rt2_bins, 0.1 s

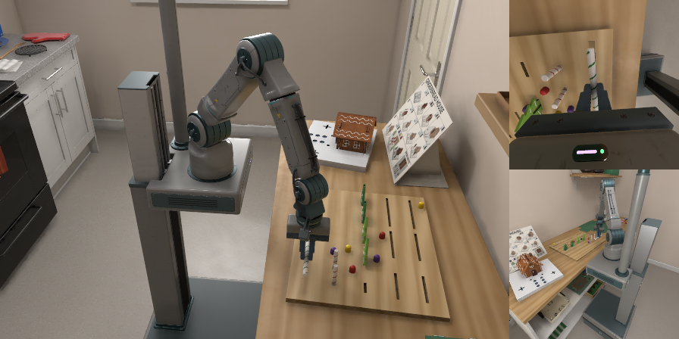R 383 -321 87, 0 0 -100, -100 4 0, 11. Base. Camera 359 -1272 984, -10 83 -55, 99 11 -1

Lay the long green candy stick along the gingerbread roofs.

0 129 140 136 128 128 133 236 128 128 128
